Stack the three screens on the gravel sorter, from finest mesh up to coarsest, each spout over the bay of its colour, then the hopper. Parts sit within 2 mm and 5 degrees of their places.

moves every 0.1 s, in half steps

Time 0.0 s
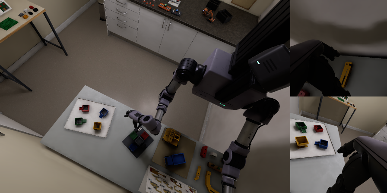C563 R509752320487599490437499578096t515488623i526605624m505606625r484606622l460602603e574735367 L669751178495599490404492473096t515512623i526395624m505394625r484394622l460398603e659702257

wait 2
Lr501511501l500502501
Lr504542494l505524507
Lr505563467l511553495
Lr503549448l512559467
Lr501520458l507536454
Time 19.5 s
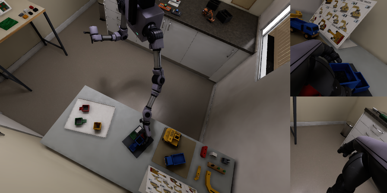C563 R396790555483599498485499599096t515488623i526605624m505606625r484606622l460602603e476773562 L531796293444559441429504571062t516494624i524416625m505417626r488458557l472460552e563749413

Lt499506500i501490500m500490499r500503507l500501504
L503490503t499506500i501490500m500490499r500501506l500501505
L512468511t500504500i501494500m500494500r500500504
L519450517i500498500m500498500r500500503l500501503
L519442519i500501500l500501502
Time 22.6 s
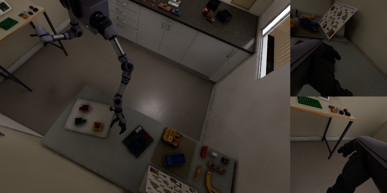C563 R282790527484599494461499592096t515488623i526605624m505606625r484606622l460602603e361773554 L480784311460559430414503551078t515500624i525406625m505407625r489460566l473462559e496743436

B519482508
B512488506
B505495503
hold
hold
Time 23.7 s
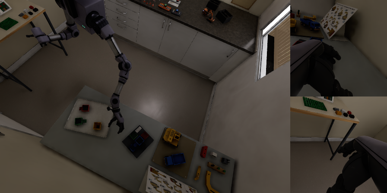C563 R277790524484599494460500592096t515488623i526605624m505606625r484606622l460602603e352773553 L476784313463559428413504549078t515500624i525406625m505407625r489460566l473462559e490743438

L435510557501486502500
L425512564501484502500
L420514568503482501500
L416514570503480501500
L414512570500480500500
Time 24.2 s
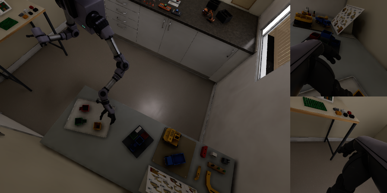C563 R277790524484599494460499592096t515488623i526605624m505606625r484606622l460602603e352773553 L460787328472559425407502536078t515500624i525406625m505407625r489460566l473462559e483755448

L416512570500482500500
L416512570501482502500
L414514570501482502500
L414514570501482502500
L414514570501480502500
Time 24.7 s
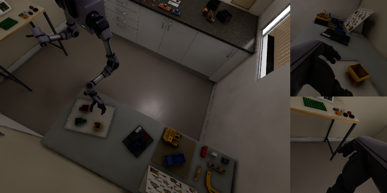C563 R277790524484599494460499592096t515488623i526605624m505606625r484606622l460602603e352773553 L436790350487560421402501517078t515500624i525406625m505407625r489460566l473462559e459769461

L416512568501482502500
L416512570500482500500
L420512568500482500500
L419512566501482502500
L431512556501484502500
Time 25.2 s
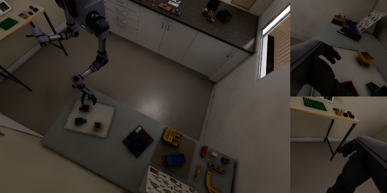C563 R276790525484599494460499592096t515488623i526605624m505606625r484606622l460602603e352773553 L414793369500560420400501500078t515500624i525406625m505407625r489460566l473462559e432772474

L448508544500488500500
L470504523500494500500
hold
hold
L502500499
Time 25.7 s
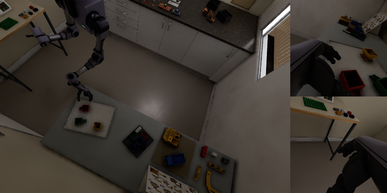C563 R277790524484599494460499592096t515488623i526605624m505606625r484606622l460602603e352773553 L407794375505560420400500494078t515500624i525406625m505407625r489460566l473462559e424771477

hold
hold
L503510484t500496500i500503500m500504500
L506520468t500494500m500503500
L506524458t500479500i499510501m500510500r500500498l500500498
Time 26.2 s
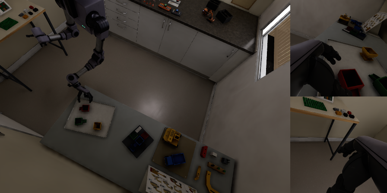C563 R276790525484599494460499592096t515488623i526605624m505606625r484606622l460602603e352773553 L408796373505560420400500494074t515498624i525408625m505409625r489460566l473462559e425771474

L506528458501498502500t500499500i500502500m500501500r500500501l500500501
L504526463m500499500r500500501l500500501
L502524470r500500501l500500501
L503520478
L502514487
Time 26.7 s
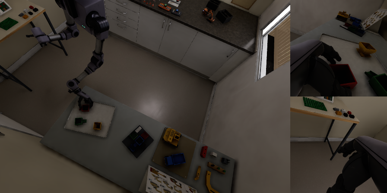C563 R276790524484599494460500592096t515488623i526605624m505606625r484606622l460602603e352773553 L409803362505560420400500493069t515495624i524411625m505411625r489460566l473462560e425770465

L500508494
hold
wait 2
L500502500t500495500i500503500m500504500
Lt500494500i500505500m500505500
L500502500t500494500i500505500m500505500
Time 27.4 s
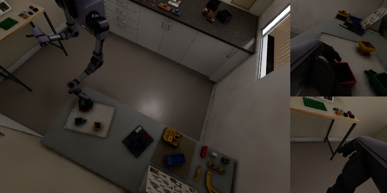C563 R277790524484599494460499592096t515488623i526605624m505606625r484606622l460602603e352773553 L409805361505560420400500493063t515492624i524414625m505414625r489460566l473462560e425770464

Lt500495500i500505500m500505500
Lt500496500i500505500m500505500
Lt500496500i500505500m500505500
Lt500501500i500505500m500501500
Lt500492500i500503500m500503500
Lt501473495i499511498m500511497r500500497l500500498
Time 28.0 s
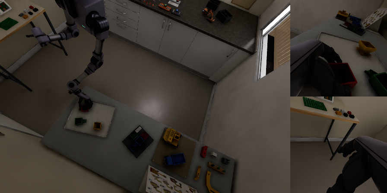C563 R277790524484599494460499592096t515488623i526605624m505606625r484606622l460602603e352773553 L409805361505560420400500493053t515488624i523420626m505420625r489460566l473462560e425770464

Lt503458488i499519496m500519494
L500498500500502500500t504456485i498522495m500522493r500500497l500500497
L498482501500506500500t505455485i498524495m500524493r500500497
L498466501500510500500r500500497l500500498
L494464502500518500500t506455484r500500497l500500498
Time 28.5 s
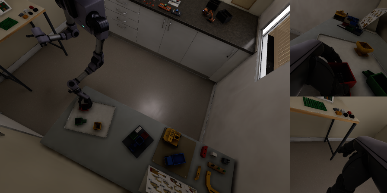C563 R277790525484599494460500592096t515488623i526605624m505606625r484606622l460602603e352773553 L409801361502560420400499498049t514485624i523421625m505420625r489460561l473462556e426770465

L492470501500526500500r500499497l500500498
L492478503500532500500
L492482503499534498500r500499497l500499498
L490482501497536499500
L487484500498536501500
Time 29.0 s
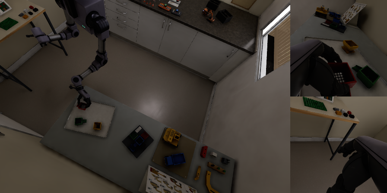C563 R277790525484599494460500592096t515488623i526605624m505606625r484606622l460602603e352773553 L405795362479560423403500526049t514485624i523421625m505420625r488459557l473462553e434772473

L490484501500538500500r500499499l500499498
L490484501500536500500
L490484501500536500500
L489484500501538502500
L489484500500538500500
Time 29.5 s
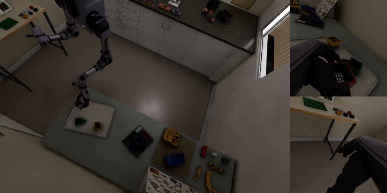C563 R276790525484599494460500592096t515488623i526605624m505606625r484606622l460602603e352773553 L401791363456561434416500555049t514485624i523421625m505420625r488458556l472461551e446773476

L489484500500536500500
L489484500500536500500
L489482500500536500500
L489484500500536500500
L489484498501536502500
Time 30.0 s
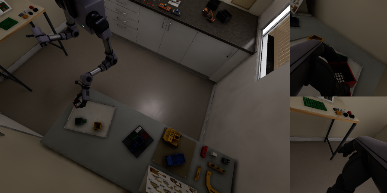C563 R277790524484599494460500592096t515488623i526605624m505606625r484606622l460602603e352773553 L398787363437561452440500580049t514485624i523421625m505420625r488458556l472461551e458771473

L489482498501536502500
L489484498500536500500t507455484i498524495r500499500l500499500
L487484500500538500500
L487484498500538500500
L489482498500536500500
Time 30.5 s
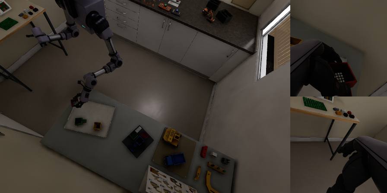C563 R277790525484599494460500592096t515488623i526605624m505606625r484606622l460602603e352773553 L393782364423560479474500596049t516485625i523421625m505421625r488457556l472460551e470766464

L489484498500534500500
L489486498500530500500
L491488499500524500500
L496492499500514500500
hold
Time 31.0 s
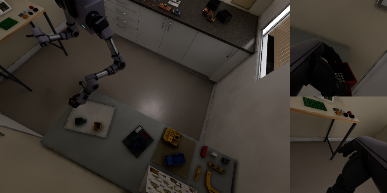C563 R277790524484599494460500592096t515488623i526605624m505606625r484606622l460602603e352773553 L390779364420560498497500600049t516485625i523421625m505421625r488457556l472460551e478761455

hold
hold
B499501500
B498505499
B496510498
B494515497
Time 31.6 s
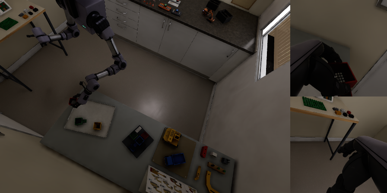C563 R278790524484599494460499592096t515488623i526605624m505606625r484606622l460602603e354773552 L392779364420560498498500600049t516485625i523421625m505421625r488457556l472460551e480761454

B492519496
B490524496
B488529495
B486534494
B485538493
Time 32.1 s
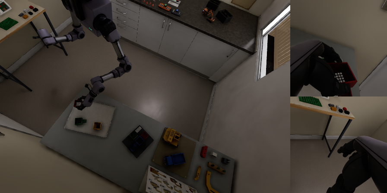C563 R291790522484599494461500592096t515488623i526605624m505606625r484606622l460602603e369773548 L402779360420560500499500600049t516485625i523421625m505421625r488457556l472460551e493761448

B484541492
B482545491
B480549490
B478553490
Lt504455484 B477557489
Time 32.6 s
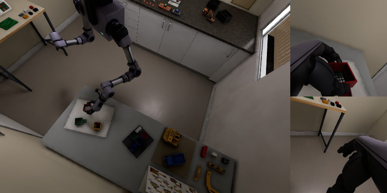C563 R319790517484599495465500594096t515488623i526605624m505606625r484606622l460602603e396773541 L424779351420560503503500600049t516485625i523421625m505421625r488457556l472460551e516761437

B477559489
B476560489
B475563488
B474565487
B473567487
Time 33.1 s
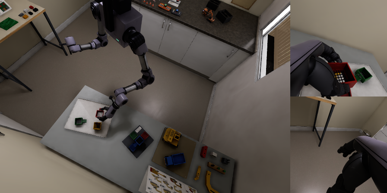C563 R353790509484599495469500595096t515488623i526605624m505606625r484606622l460602603e431773530 L450779339420560506508500600049t515485625i523421625m505421625r488457556l472460551e546761420

B473568487
B473568487
B472570487
B471570487
B472570487
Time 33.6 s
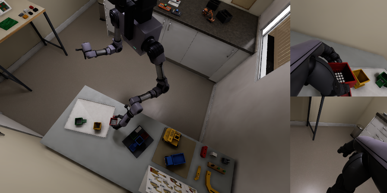C563 R390790499484599496474500596096t515488623i526605624m505606625r484606622l460602603e469773516 L479779324421560510512500599049t515485625i523421625m505421625r488457556l472460551e579761401

B473569487
B473568487
B474565488
B474565487
B475563488
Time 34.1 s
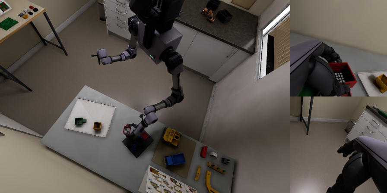C563 R423790488483599497478499598096t515488623i526605624m505606625r484606622l460602603e506773500 L504779309421560513517500599049t515485625i523421625m505421625r488457556l472460551e610761380

B475561489
B477556489
B479554489
B480550491
B481548491
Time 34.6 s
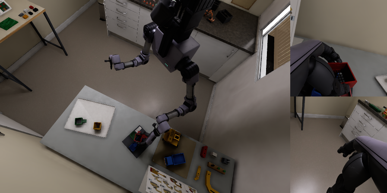C563 R455790476483599497482500598096t515488623i526605624m505606625r484606622l460602603e536773485 L528779293422560517521500598049t515485625i523421625m505421625r488457556l472460551e635761361

B482544492
B484539492
B486535493
B487531494
B489526495
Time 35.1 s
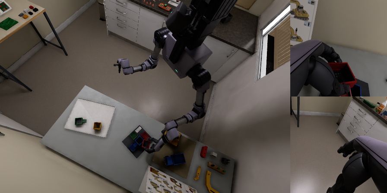C563 R476790467483599498485500599096t515488623i526605624m505606625r484606622l460602603e556773475 L543779283423560519524500597049t515485625i523421625m505421625r488457556l472460551e652761348

B491521496
B494516497
L498500501 B496511498
B497506499
hold
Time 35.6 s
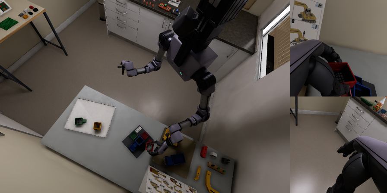C563 R483790464483599498486500599096t515488623i526605624m505606625r484606622l460602603e564773470 L549779279423560520525500597049t515485625i523421625m505421625r488457556l472460551e658761342

hold
hold
hold
hold
L500502500500508500500
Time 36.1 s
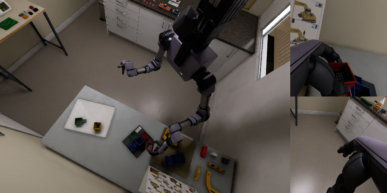C563 R483790464483599498486499599096t515488623i526605624m505606625r484606622l460602603e564773471 L549779279423560520525500597049t515485625i523421625m505421625r488457556l472460551e658761343

L498504501500518500500
L498504501500526500500
L499506503500530500500
L499508503500532500500
L498506501500532500500
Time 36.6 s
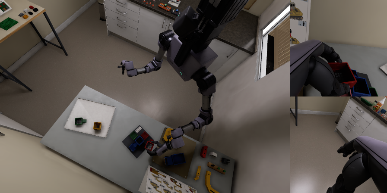C563 R483790464483599498486499599096t515488623i526605624m505606625r484606622l460602603e564773470 L549781280429560537547500588049t515485625i523421625m505421625r488457556l472460551e660755334

L498506501502532499500
L498504501500532500500
L499504503500528500500
L499504503499522498500
L500502500499514498500
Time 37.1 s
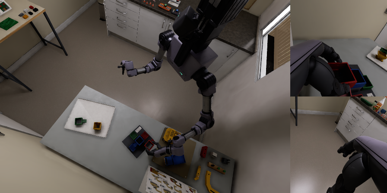C563 R483790464483599498486499599096t515488623i526605624m505606625r484606622l460602603e564773470 L549782282442560555568500573049t515485625i523421625m505421625r488457556l472460551e657750325

hold
hold
hold
L475504513
L450506526498502501500
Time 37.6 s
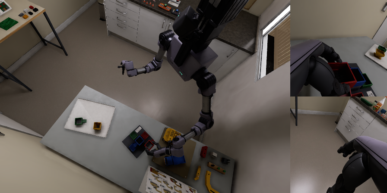C563 R483790464483599498486499599096t515488623i526605624m505606625r484606622l460602603e564773470 L549782282443561556570500571049t515485625i523421625m505421625r488457556l472460551e655751326

L435508533496502501500
L442510529496502499500
L452510525494500500500
L459510523494500500500
L472512518496500499500
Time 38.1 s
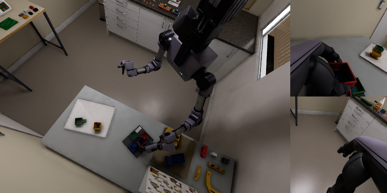C563 R483790464483599498486499599096t515488623i526605624m505606625r484606622l460602603e564773470 L534785289444562554571503570049t515485625i523421625m505421625r488457556l472460551e640761335

L484510510
L495510504
L499510503
L500508506
L501504508
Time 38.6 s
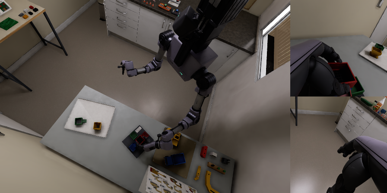C563 R483790464483599498486499599096t515488623i526605624m505606625r484606622l460602603e564773470 L531788292444563553571504570049t515485625i523421625m505421625r488457556l472460551e637763337

L501504504506500500500
L499504498513500500500
L500506494
L500506494504500501500
L501508496
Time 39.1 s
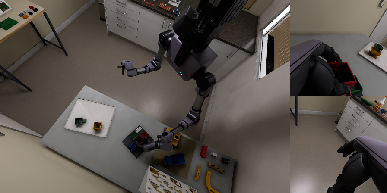C563 R483790464483599498486499599096t515488623i526605624m505606625r484606622l460602603e564773470 L531789292444560557571500570049t515485624i523421625m505421625r488457556l472460551e636762336

hold
L500502500
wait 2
Lt502475495i499512499m500512498
L500500500t499500500i500501500m500501500
Lt500501500i500499500m500499500
L500500500
Lt500499500i500499500m500499500
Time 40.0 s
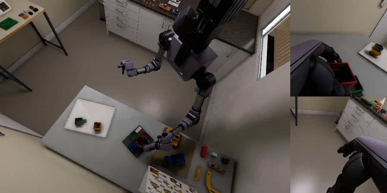C563 R483790464483599498486499599096t515488623i526605624m505606625r484606622l460602603e564773470 L531790291444560557571499570055t515488625i524418625m505418626r488457556l472460551e636762336

Lt500500499i500499500
Lt500504500i500495500m500496500
Lt500509500i501492500m500491500r500502504l500502504
Lt500509500i501490500m500490500r500501505l501503505
Lt500508500i501490500m500490500r500501505l501502506
L502494499t500505500r500501505l500501504
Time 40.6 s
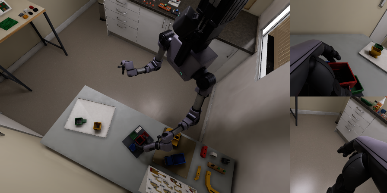C563 R483790464483599498486499599096t515488623i526605624m505606625r484606622l460602603e564773470 L531790291444560557571499570078t515499624i525405626m505406626r488458561l473463557e636762336

L508480493i500498500m500497500r500501504l500500503
L512468485i500501500m500501500r500501504
L508458476500502500500i500502500
L500454475500504500500t500499500i500502500
L488458477501504502500
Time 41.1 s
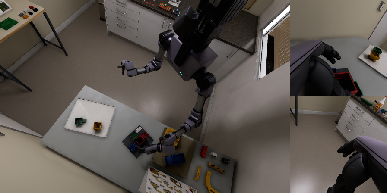C563 R483790464483599498486500599096t515488623i526605624m505606625r484606622l460602603e564773470 L532780286445560558572499569079t515500624i525406626m505406626r489460566l473463559e638759331

L484470480501504502500
L490484489
L497496497
hold
hold
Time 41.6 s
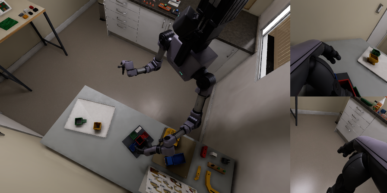C563 R483790464483599498486499599096t515488623i526605624m505606625r484606622l460602603e564773470 L530777285445559559573500568078t515500624i525407626m505406626r489460566l473463559e635757328

hold
hold
B504500495
B513501483
B525502468
B537502454
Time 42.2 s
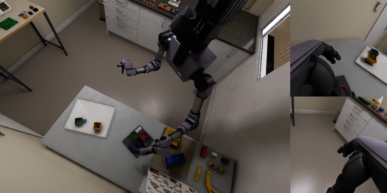C563 R481790467483599499491499600096t515488623i526605624m505606625r484606622l460602603e562773469 L520777285448559562576499565078t515500624i525407626m505406626r489460566l473463559e626757323

B545502444
B552502434
B555502430
B557502428
B555502429
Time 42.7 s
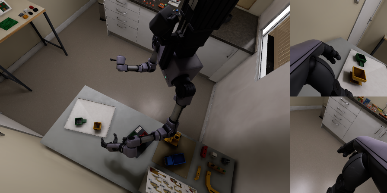C563 R470790481483599503515500599096t515488623i526605624m505606625r484606622l460602603e549773464 L463777296465559572590500544078t515500624i525407626m505406626r489460566l473463559e576757307

B550502436
B544503443
B535502455
B525502467
B514501482
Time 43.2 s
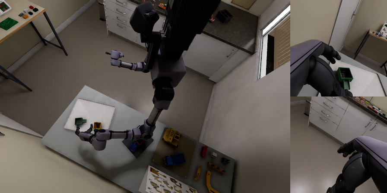C563 R465790493484599506533500594096t515488623i526605624m505606625r484606622l460602603e539773462 L423777313479559578596500527078t515500624i525407626m505406626r489460566l473463559e535757303

hold
hold
hold
hold
hold
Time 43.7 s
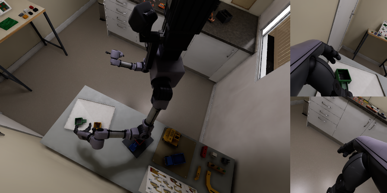C563 R465790495484599506535499594096t515488623i526605624m505606625r484606622l460602603e539773462 L420777315480559578597500525078t515500624i525407626m505406626r489460566l473463559e533757303

hold
hold
L481520500500504500500
L460542499503506501500
L441556502503508501500
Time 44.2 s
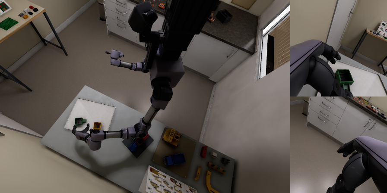C563 R465790495484599506535499594096t515488623i526605624m505606625r484606622l460602603e539773462 L416781315482558579597500523078t515500624i525407626m505406626r489460566l473463559e527757305

L439562500503510501500
L444560503502510499500
L454548501500506500500
L475530500
hold
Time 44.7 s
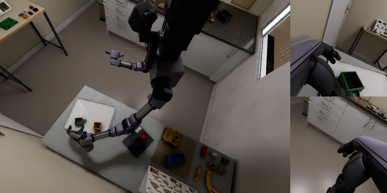C563 R464790495484599507535499594096t515488623i526605624m505606625r484606622l460602603e539773462 L403794316487557581599500516078t515500624i525407626m505406626r489460566l473463559e506749312

L502504499497500499500
hold
L498500501500500500500
hold
hold
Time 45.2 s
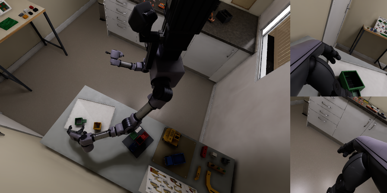C563 R465790495484599506535499594096t515488623i526605624m505606625r484606622l460602603e539773462 L403795316487557581599500515078t515500624i525407626m505406626r489460566l473463559e506749312

L497508516t500498500i500501500m500501500
L492518532t500496500i500504500m500504500
L491526541m500504500
L491526541t500494500
L494526536t501482499i499508500m500508499r500500498l500500498
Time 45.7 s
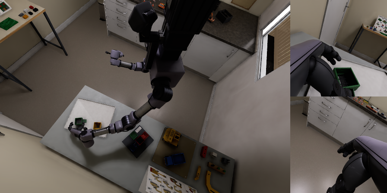C563 R465790495484599506535499594096t515488623i526605624m505606625r484606622l460602603e539773462 L402800325488557581599500515068t515493624i524411626m505410626r489460566l473463559e504751317

L494524532t500497500i500501500m500502499r500501500l500500501
L495520523t500506500m500499500r500500501l500500501
L496514514r500500501
L498508507
Li500499500
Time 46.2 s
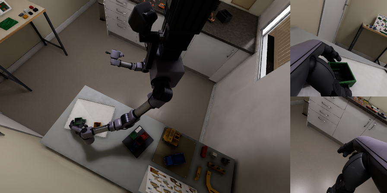C563 R465790495484599506535499594096t515488623i526605624m505606625r484606622l460602603e539773462 L401804329487557581599500515069t515495624i524412626m505411625r489460566l473463560e502751321

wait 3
Lt500498500i500501500m500502500
L499502498t500495500i500504500m500505500
Lt500495500
L500500500t500495500i500504500m500505500
Lt500496500i500504500m500505500
